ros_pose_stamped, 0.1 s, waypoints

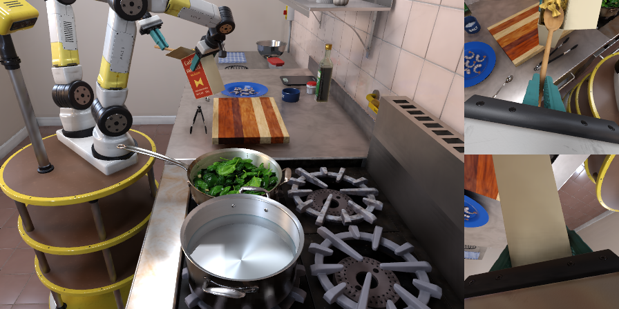R 517 -155 254, 10 65 -75, -99 5 -10, 70. L 522 99 296, 10 -67 -73, -99 4 -17, 11. Camera -427 -1225 624, 63 59 -50, 68 -73 0
right_pose: {position: {x: 0.5170, y: -0.1548, z: 0.2545}, orientation: {x: -0.658, y: 0.665, z: 0.209, w: 0.285}}
right_gripper: {position: 0.0698}
left_pose: {position: {x: 0.5218, y: 0.0994, z: 0.2958}, orientation: {x: 0.624, y: -0.691, z: 0.304, w: 0.203}}
left_gripper: {position: 0.0108}

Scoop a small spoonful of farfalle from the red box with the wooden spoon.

right_pose: {position: {x: 0.5162, y: -0.1539, z: 0.2541}, orientation: {x: -0.655, y: 0.662, z: 0.216, w: 0.294}}
right_gripper: {position: 0.0645}
left_pose: {position: {x: 0.5231, y: 0.1011, z: 0.2980}, orientation: {x: 0.619, y: -0.690, z: 0.310, w: 0.210}}
left_gripper: {position: 0.0000}
